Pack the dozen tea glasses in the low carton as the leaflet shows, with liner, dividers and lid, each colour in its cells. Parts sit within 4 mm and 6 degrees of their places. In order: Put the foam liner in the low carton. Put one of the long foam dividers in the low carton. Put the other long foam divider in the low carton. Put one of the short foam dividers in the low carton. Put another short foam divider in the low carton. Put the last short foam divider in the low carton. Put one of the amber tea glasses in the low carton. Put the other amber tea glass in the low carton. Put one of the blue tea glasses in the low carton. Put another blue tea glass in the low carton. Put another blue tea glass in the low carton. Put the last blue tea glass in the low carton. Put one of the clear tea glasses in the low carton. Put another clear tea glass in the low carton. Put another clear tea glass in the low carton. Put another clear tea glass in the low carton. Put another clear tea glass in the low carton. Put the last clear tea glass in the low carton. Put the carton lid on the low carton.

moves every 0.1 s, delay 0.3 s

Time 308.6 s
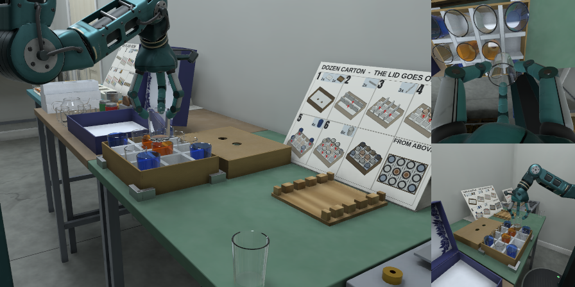C516 R465546481501600500498500400048t500468652i527516651m472516652e427509413

R472500517501497501500i493494498m508493497
R481500512501498501500i493494498m508493497
R487501507i493494498m508493497
R490503505500499500500i493494497m508493497
R493507503500499500500i493494497m508493497
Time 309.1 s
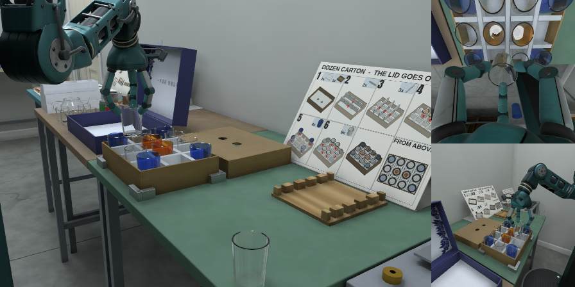C516 R448546491501600500504500400048t500468652i527516652m472516652e431510413

R496510502i493494497m508493497
R499514501i493494497m508493497
R500516500i493494497m508493497
R500518500i493494497m508493497
R500518500i493494497m508493497
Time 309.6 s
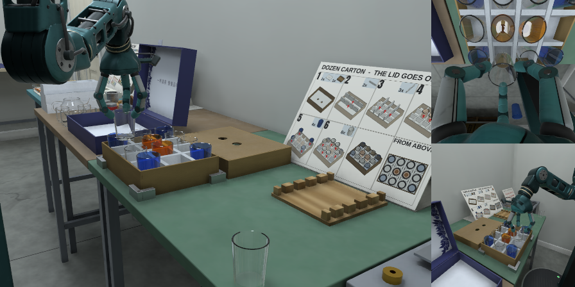C516 R445551493501600500505500400048t500468652i527516651m472516652e432510413

R499517500i493494497m508493497
R499514500i493493497m508493497
R500510500i493493497m508493497
R500506500i493493497m508493497
R500503500i493493497m508493497
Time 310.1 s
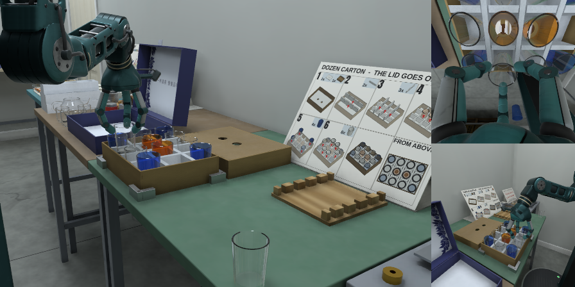C516 R444560493501600500505500400048t500468652i527516651m472516652e431510411

Ri494493497m508493497
Ri494493497m508493497
Ri494493498m508493497
R500500500i494493498m507493497
R501502499500501500500i494493498m507493497
R501504498t500508498i493493497m507493497
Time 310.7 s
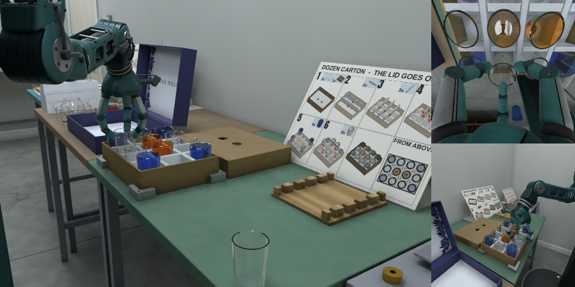C516 R445562493501600500505500400048t500468652i527516651m472516652e431510411

R501505498500501500500i493493497m507493497
R501506499i493493497m507493497
R501506500i493493498m507493498
R500505500i494493498m507493498
R500505500i494493498m507493498
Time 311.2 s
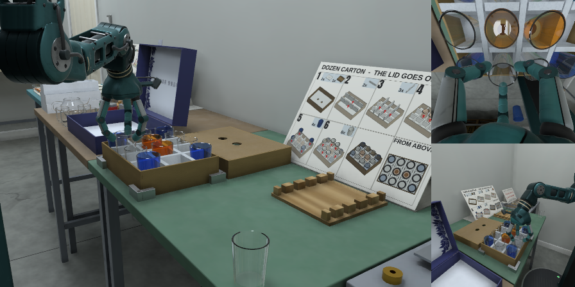C516 R445564493501600500503500400048t500468652i527516651m472516652e431509411

R500505500i493493497m507492497
R500505500i493493497m507492497
R500505500i493493497m507492497
R500505499i494493497m507492497
R500505500i494493497m507492497
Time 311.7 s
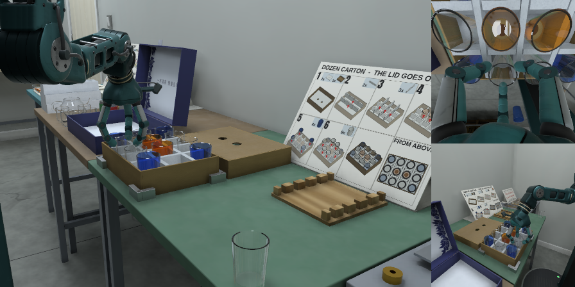C516 R445567493501600500503500400048t500468652i527516652m472516652e431509411

R500503500i494493497m507492497
R500499500i494493497m507493497
Ri494493498m507493498
Ri494493497m507493497
R500500500i494493498m507493497
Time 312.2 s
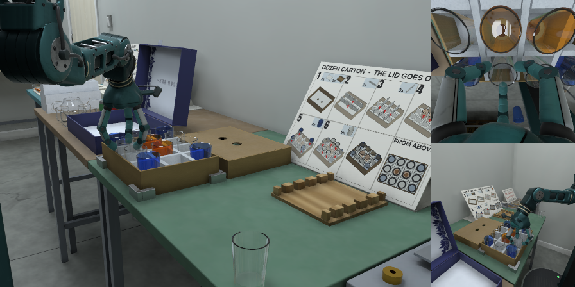C516 R445569493501600500503500400048t500468652i528516651m472516652e431509411

Ri494493498m507493497
Ri494493497m507493497
Rt500506498i495494498m506494498
Rt500502499i498498499m502498499
Rt500499500i501500500m499500500
Rt500499500i501501500
Rt500498500i502501500m499501500
Rm498501500
hold
Rt500499500
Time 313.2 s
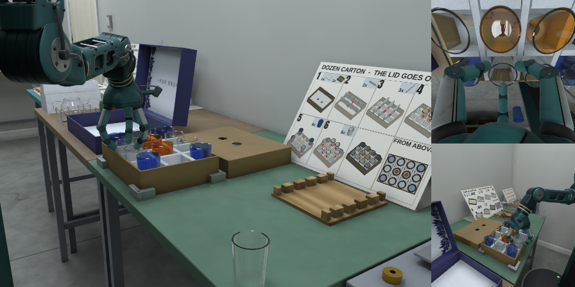C516 R445569493501600500503500400052t500465652i530517652m471517652e431509410

Ri501501500m499501500
R500498500t500499500i502501500
R500496499i502501501
R500493499t500499501
R500490500
R500486500
R500483500
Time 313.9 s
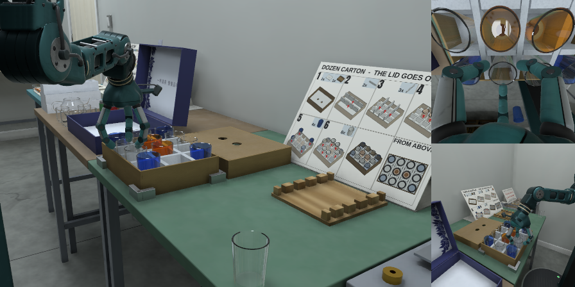C516 R445567493501600500503500400057t500464652i532519652m469518652e431509410

R500482500
R500483500
R500489500
hold
hold
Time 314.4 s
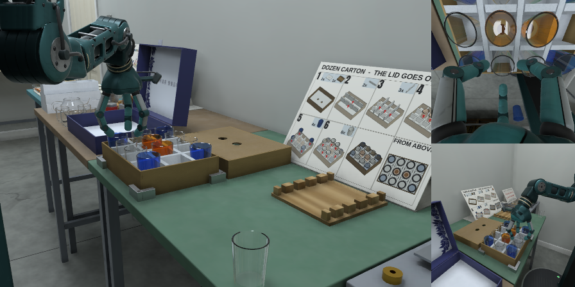C516 R445558492501600501503501400057t500463653i532519652m469518652e431509411

hold
R507500495500501500500t500495500i504502500m495503500
R516500489500503500500t500492500i507504500m492505500
R525500482500505500500
R531500476500506500500
R534500474500506500500
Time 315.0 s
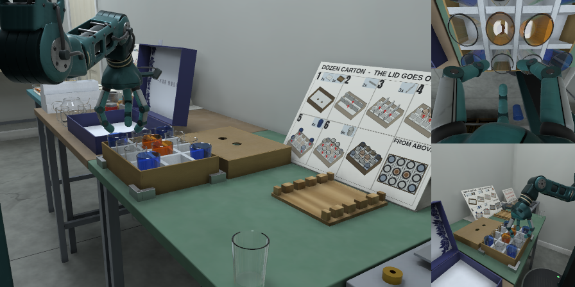C516 R447557491501600500502500400062t500461653i534520652m466519652e430509410

R534501473500506500500
R534500473500506500500
R533499473499505499500
R532500471499505499500
R530501469499506500500
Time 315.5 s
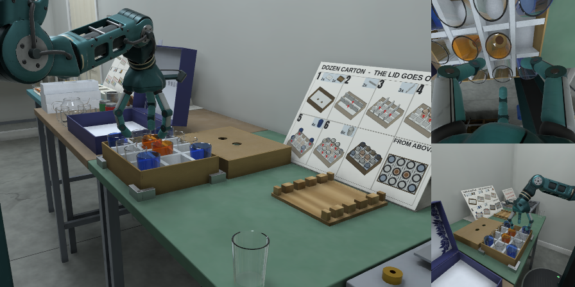C516 R464558478500600501491501400074t500455653i539522652m461523652e422508408

R528500468499506500500
R527498468499505499500
R527498467499505499500
R526499466499506500500
R525500466499506500500
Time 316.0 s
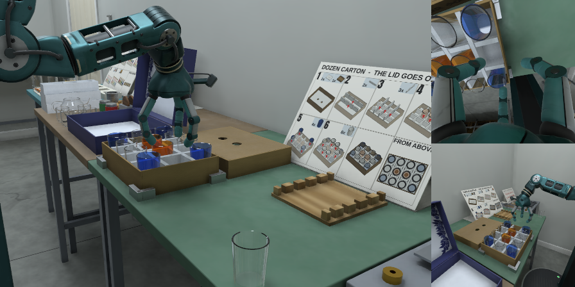C516 R480557462500600501481501402074t500455653i539523652m461523652e419509415

R525501465499505500500
R523502463499505500500
R521502462499506500500
R519501462499506500500
R518500461499505500500
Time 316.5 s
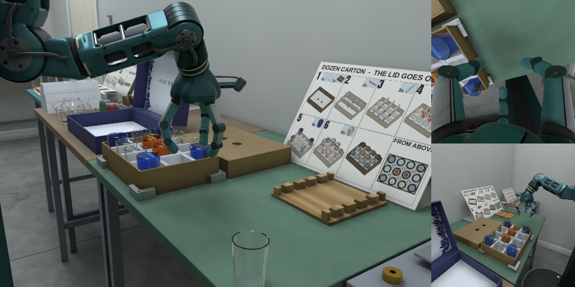C516 R494557443500600501471501404074t500455653i539523652m461523652e425510422

R518500461499505500500
R519501461499505500500
R517501460499505500500
R513501458499505500500
R510500457499506500500
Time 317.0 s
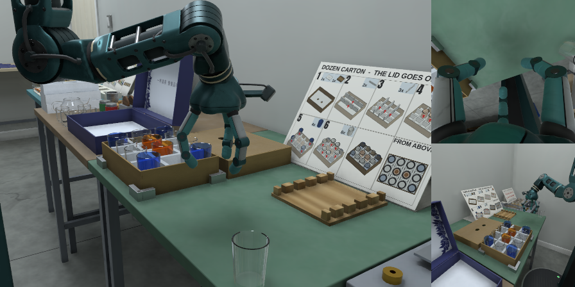C516 R504558422500600501462501408074t500455653i539523652m461523652e436510421

R508499457500506500500
R507499457500505500500
R506499458499505500500
R506499459499506500500
R506500461499505501500
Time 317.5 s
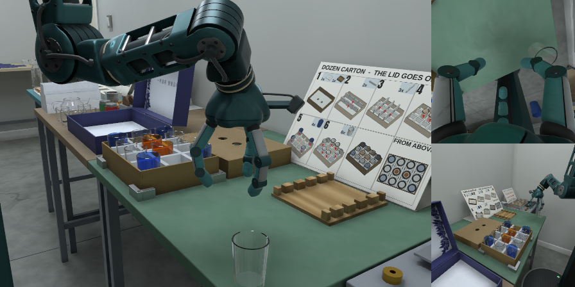C516 R510558399500600501452501412074t500455653i539523652m461523652e446509414

R504505470499504501500
R503511480
R501514491
R500513498
R499508501
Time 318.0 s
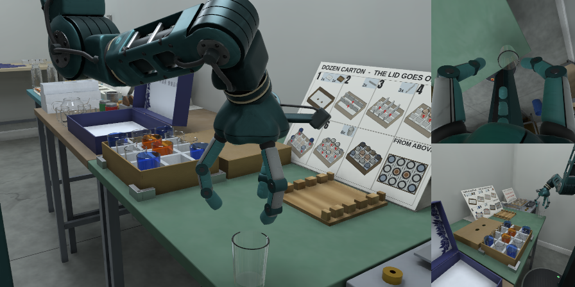C516 R513559379500600501445500417074t500455653i539523652m461523652e453506406

hold
R500500500
R500500500500501500500
hold
hold
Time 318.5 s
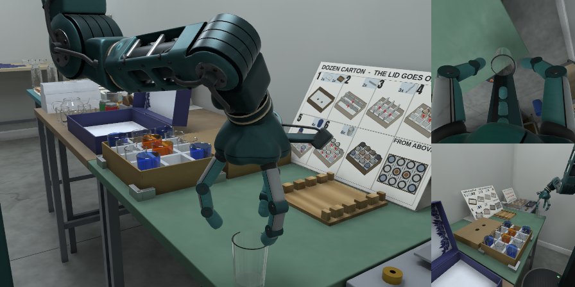C516 R513564378500600500445500417074t500455653i539523652m461523652e453506406

R501503500
R501507500
R501511500
R501513501500500499500
R500512501
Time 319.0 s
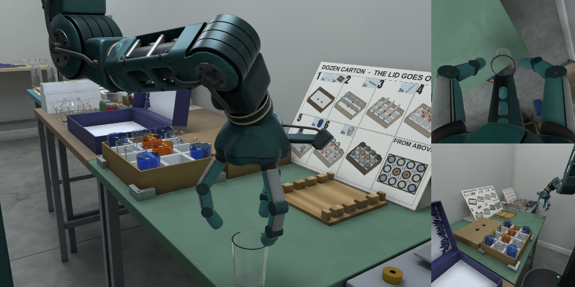C516 R513565378499600500444500417074t500455653i539523652m461523652e453506405

R499510500
R499508499
R500505499
R501503500
hold
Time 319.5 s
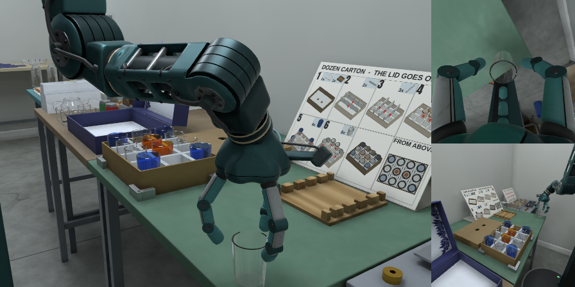C516 R513571378500600500444500417074t500455653i539523652m461523652e453506405

hold
hold
Rt500506500i495497500m505497500
Rt500512500i490494500m509495500
Rt500513500i490494500m510494500
Rt500508500i489494500m510494500
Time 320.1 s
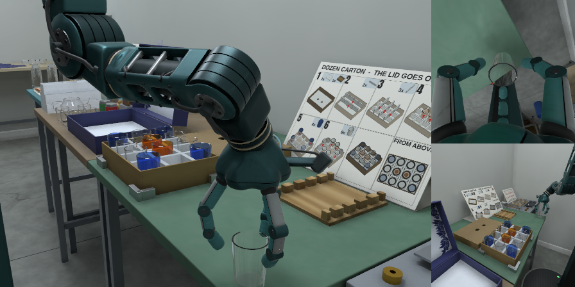C516 R514572378500600500444500417072t500456653i538522652m461522652e453506405

Rt500506500i496497500m504498500
Rt500502500i499499500m501500500
Rt500506498i495497498m505497498
Rt500508497i490494496m510494497
Rt500510496i488493495m512493496
hold
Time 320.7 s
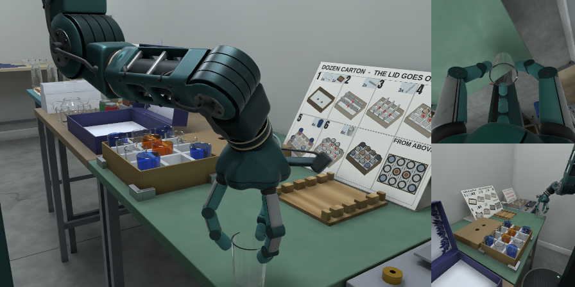C516 R514572378500600500444500417049t500469653i528516653m471517652e453506405

Rm511494496
Ri489494496
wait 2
R499495500
R499491500
R500485500
R501478500
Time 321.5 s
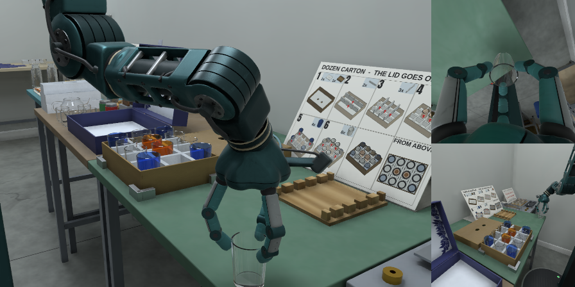C516 R514572378500600500444500417048t500470652i528516652m471517652e453506405

R501468500
R501461501
R499461504
R497466509
R493476520500499501500
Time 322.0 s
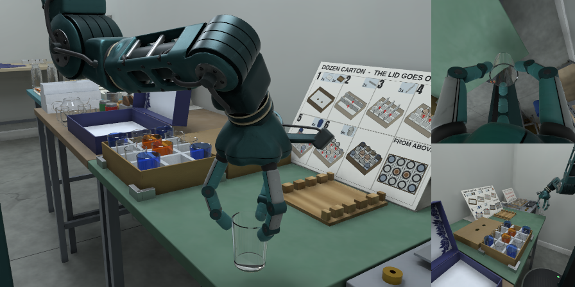C516 R514560378501600500444500417048t500470652i528516652m471517652e453506405

R489486530
R486494537500498500500
R485497540
R485498542501499500500
R485499541501499500500
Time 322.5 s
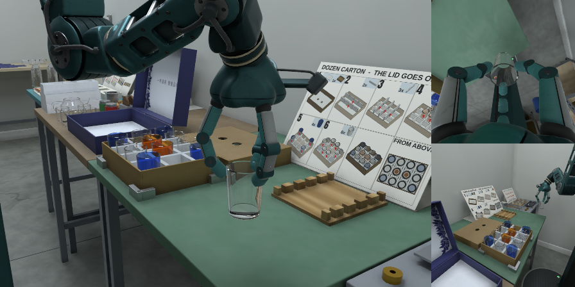C516 R510546388500600500445500416048t500470652i528516652m471517652e448508412

R484501540501498500500
R484502539
R484502540501499500500
R484500541500499500500
R484500541500498500500
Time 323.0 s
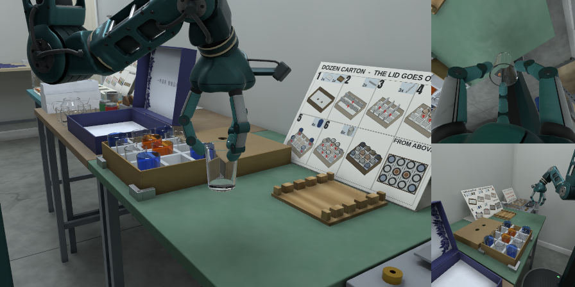C516 R502546410500600500448500415048t500470652i528516652m471517652e434510422

R485500541
R485500541501499500500
R484500540501499500500
R484500540501498500500
R485500540
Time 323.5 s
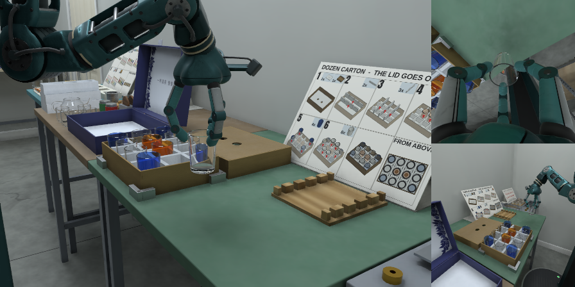C516 R494546432500600499449500414048t500470652i528516652m471517652e421509422

R485500540501499500500
R485500541501499500500
R485500542501498500500
R486499541
R488499532501499500500
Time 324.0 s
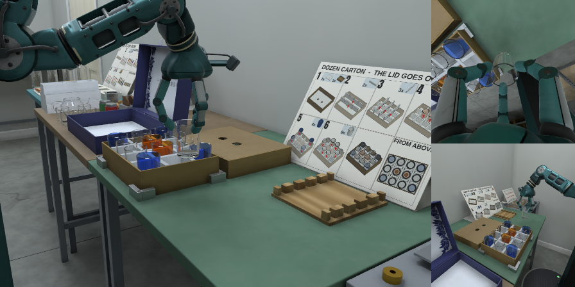C516 R485546454500600499452500413048t500470652i528516652m471517652e419509415

R492499522
R494501514
R495504510
R497507507501499500500t500508497i488494496m511495496
R498509504i488494496m511495496
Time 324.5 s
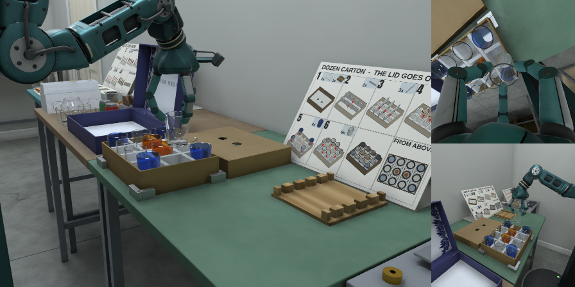C516 R479546471500600500453500412048t500470652i528516652m471517652e425509413

R499513502i488494496m511495497
R499517500i488494496m511495497
R500519500t500508498i488494496m511495497
R500518500i488494496m511495496
R500516500i488494496m511495496
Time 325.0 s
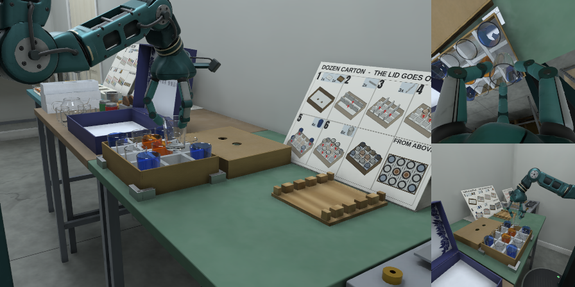C516 R478552474500600501454501411048t500470652i528516652m471516652e424509412

R500514500i488494496m511495496
R500510500i488494496m511495496
R500507500i488494496m511495496
Ri488494496m511496497
Ri488494496m511496497
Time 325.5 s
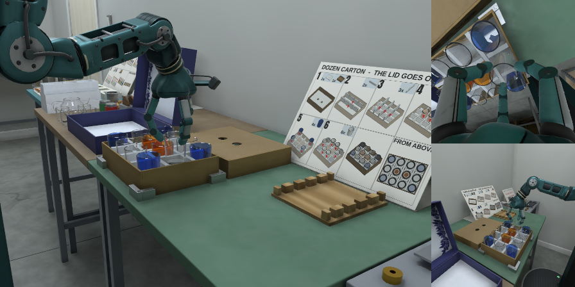C516 R478561474500600501454501411048t500469652i528516652m472516652e423509411

Ri488494496m511496497
Ri488494496m511495496
R500500500i488494496m511495496
R500502499i488494496m511495496
R500504499i488494496m511496497
R500505499i488494496m511496497
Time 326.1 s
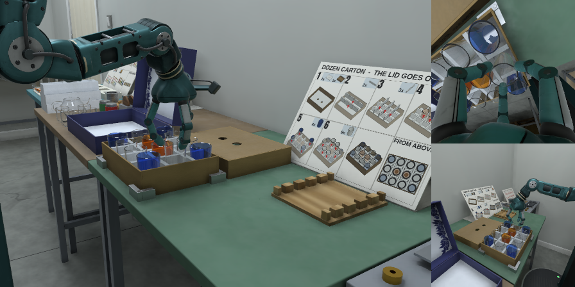C516 R478562474500600501454501411048t500469652i528516652m472516652e423509411

R500504499i488494496m511496497
R500504499i488494496m511496497
R500505500i488494496m511496496
R499505500i488494496m511496496
R499505500i488494496m511496496
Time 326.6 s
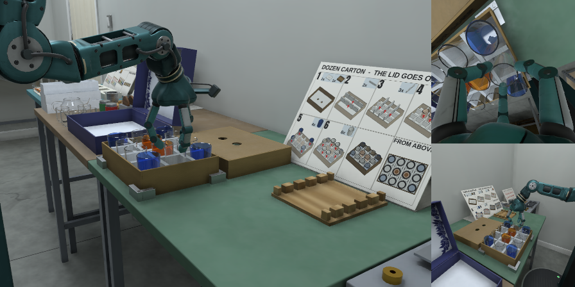C516 R478564474500600501454501411048t500469652i528516652m471516652e423509411

R500505500i488494496m511496497
R500505500i488494496m511496497
R500504500i488494496m511496497
R500504500i488494496m511496497
Ri488494496m511496497
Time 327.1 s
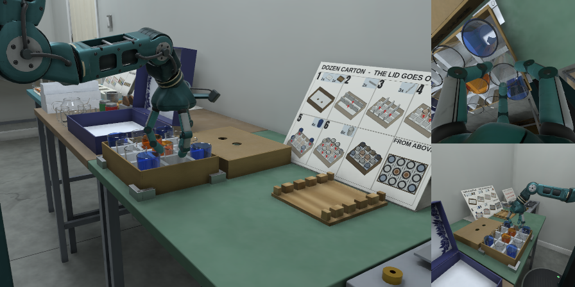C516 R478567474500600501454501411048t500469652i528516652m471516652e423509411

Ri488494496m511496497
R500500500i488494496m511496497
Ri488494496m511496497
Rt500506498i491495497m508497498
Rt500502499i497498499m503499499
Rt500499500i501500500m499500500
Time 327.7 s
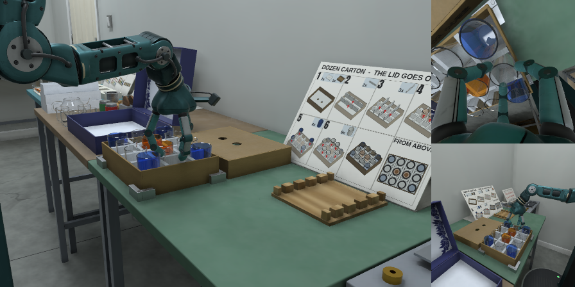C516 R478568474500600501454501411048t500469652i528516652m471517652e423509411

Rt500499500i501501500m499501500
Rt500498500i501501500m498501500
Rt500498500i502501500m498501500
Rt500497500i502501500m498501500
Rt500497500
Rm501500500
hold
Rm500500501
R500498500
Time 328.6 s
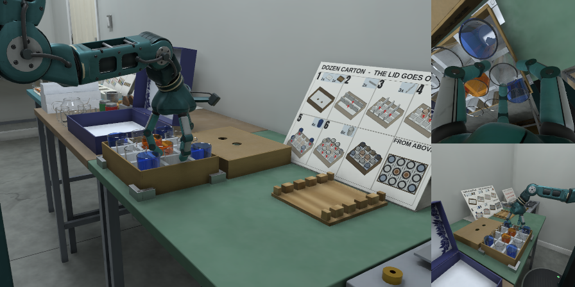C516 R478568474500600501454501411057t500464653i532518652m469518652e423509411

R500496500
R500493499
R500490499
R501486500
R501483500
R501480500
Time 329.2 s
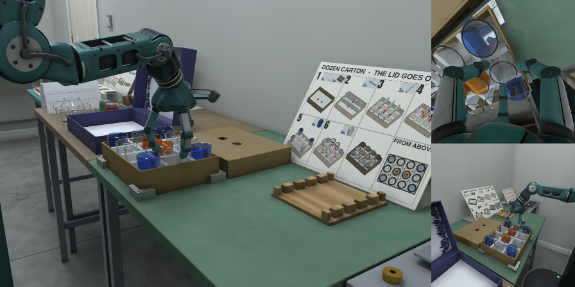C516 R478565474500600501454501411057t500464653i532518652m468519653e422509411

R500479500
R500486500
hold
hold
hold
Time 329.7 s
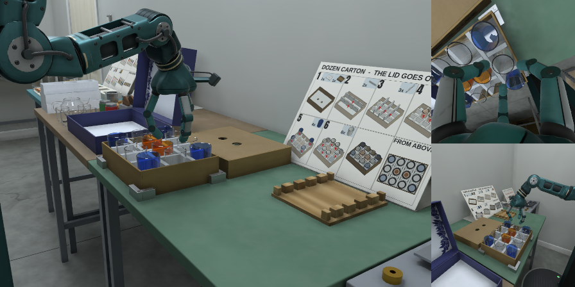C516 R478556473501600501454501411057t500464653i532518652m468519653e423509412

Rm502499501
Rm506497499
hold
Rm506497498
Rm506497498
Rm506497498
Rm506497498
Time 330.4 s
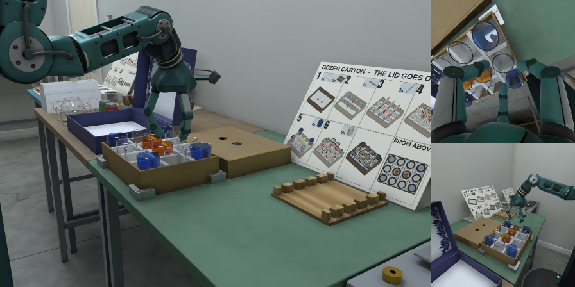C516 R478556473500600501454501411053t500464653i532518652m473516652e423509412

Rm506497498
Rm506497498
Rm506497498
Rm505497497
Rm505497497
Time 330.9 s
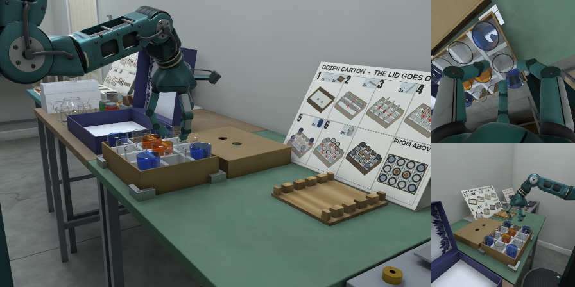C516 R478556474500600501454501411047t500464653i532518652m481511649e423509412

R501500501m505497497
R505500507500498500500m505497497
R510500515500495500500m505497497
R515501525499492500500m505497497
R518501532499490500500m505497497
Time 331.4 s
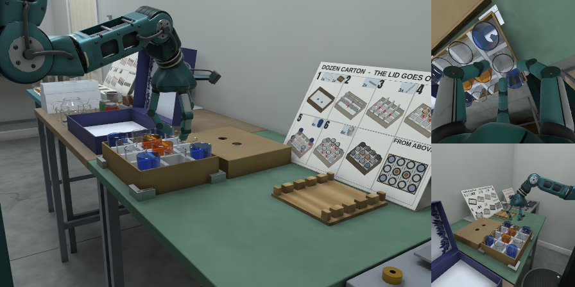C516 R478556474500600501454501411041t500464653i532518652m489506645e424509413

R520500534500488500500m505497497
R520500534501488500500m505497496
R520502534501489500500m505497496
R520503534500489500500m505497496
R521504534500489500500m504497496
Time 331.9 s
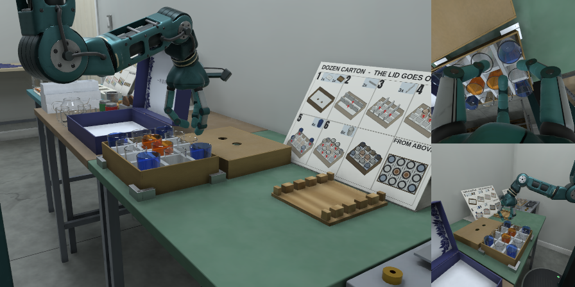C516 R487556489500600500471500404035t500464653i532518652m496502641e438510427

R521506534500489500500m504498496
R520508534501489500500m504498497
R518510534501490500500m503498498
R518512532501491500500m503498498
R518513530501491500500m503498498
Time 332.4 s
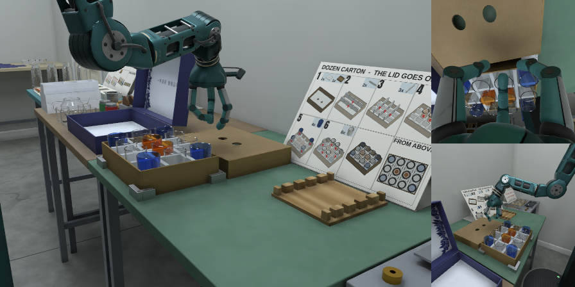C516 R498559507500600499491499400034t500464653i532518652m503498635e454505443

R514515523501493499500m503498498
R508517516501496499500m503498498
R504516507500498500500m503498498
R502512501m503498498
Rm503498498
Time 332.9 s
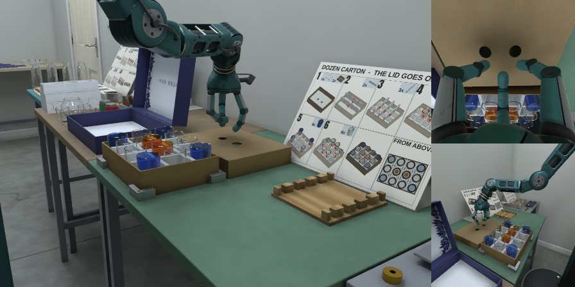C516 R507566523500600500507500400038t500464653i532518652m507496632e466496458

R500502499m503498498
hold
hold
hold
R499502500
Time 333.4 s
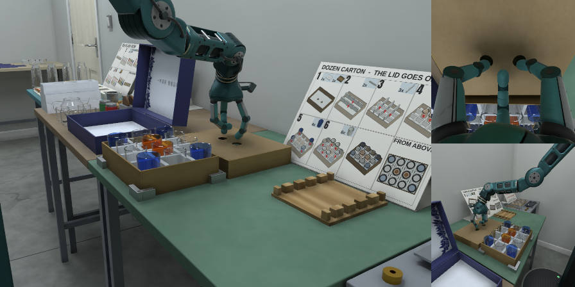C516 R508571524500600500508500400041t500464653i532518652m512493629e467494459

R499504500
R499504500
R499504500
R499505500
R500505500
R500505500
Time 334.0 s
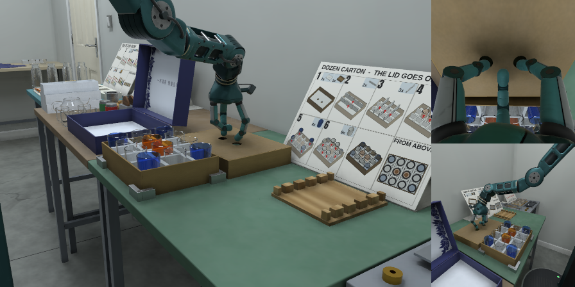C516 R508572524500600500508500400042t500464653i532518652m513493629e467494459

R499505500
R499505500
R500505500
R501505500
R501504500
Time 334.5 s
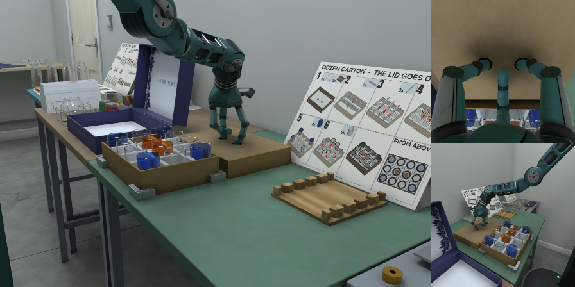C516 R507575524500600500508500400042t500464653i532518652m513493629e468493460

R500503499
R500501499
hold
R500500500
Rt500506500i497498501
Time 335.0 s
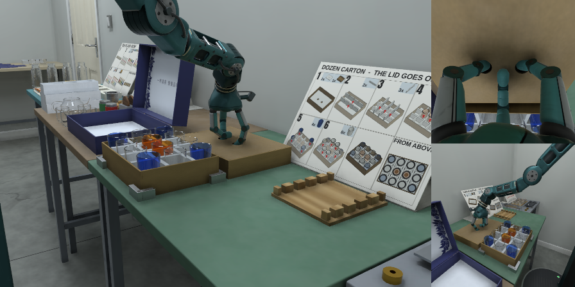C516 R507577524500600500508500400042t500464653i532518652m513493629e469492461

hold
Rt500506500
Rt500507499i496498500
Rt500508498i495497499
Rt500508498
Rt500508498i494497499
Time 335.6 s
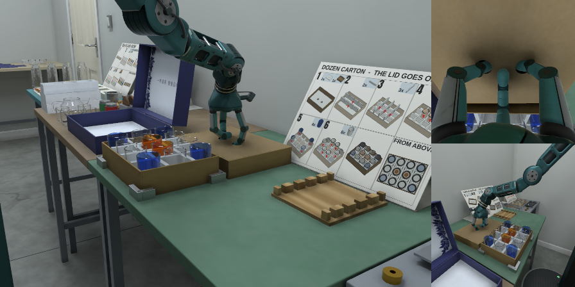C516 R507577524500600500508500400036t500470653i529517653m513493629e469492461

Rt500508498
hold
Rt500505498
Rt500504498i494497498
hold
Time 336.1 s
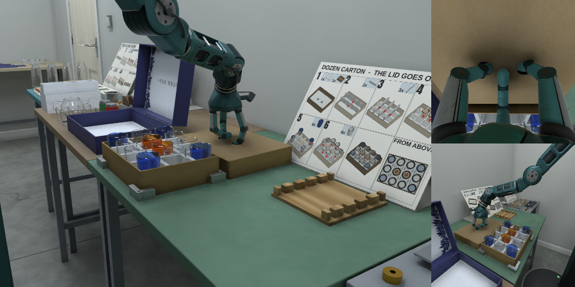C516 R507577524500600500507500400032t500474652i528516654m513493629e469492461

hold
R500498500
R500497500
R500495500
R500493500t500498501
R499491500i495497499
R499489500t500499500i494497498
R500486499i494497498
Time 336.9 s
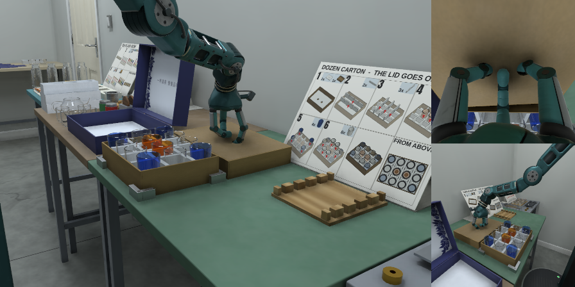C516 R507576524500600500508500400031t500475652i527515653m513493629e468493460

R501483499
R500480500t500503499
R500478500500500500500
R499476500
R500475500
